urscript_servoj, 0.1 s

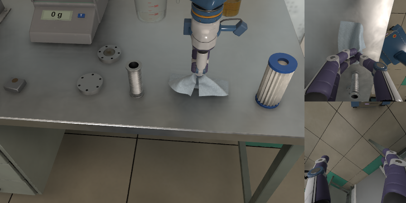R joints 117 0 66 0 -50 -90, 659 -225 91, 0 0 -100, 0 100 0, 126, tips 0 -75 146, 12 74 147, -12 74 147. L joints 123 8 77 -7 -44 42, 632 289 96, 2 2 -100, -72 -69 -3, 0, tips 0 8 146, 12 -4 147, -12 -3 147. Torso joints 783. Camera 252 -32 565, 38 52 -77, 78 -63 -4
servoj([2.0412, -0.0004, 1.1484, 0.0003, -0.8775, -1.5706]) # right
rq_move(0) # right
set_thumb([0.000, -0.075, 0.146]) # right
set_index([0.012, 0.074, 0.147]) # right
set_middle([-0.012, 0.074, 0.147]) # right
servoj([2.1404, 0.1411, 1.3366, -0.1282, -0.7608, 0.7333]) # left
rq_move(255) # left
set_thumb([0.000, 0.008, 0.146]) # left
set_index([0.012, -0.004, 0.147]) # left
set_middle([-0.012, -0.003, 0.147]) # left
set_torso([0.783])

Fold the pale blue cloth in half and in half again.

servoj([2.0401, -0.0006, 1.1465, 0.0003, -0.8784, -1.5704]) # right
servoj([2.1398, 0.1412, 1.3357, -0.1278, -0.7611, 0.7327]) # left
set_thumb([0.000, 0.001, 0.143]) # left
set_index([0.012, 0.002, 0.145]) # left
set_middle([-0.012, 0.002, 0.145]) # left
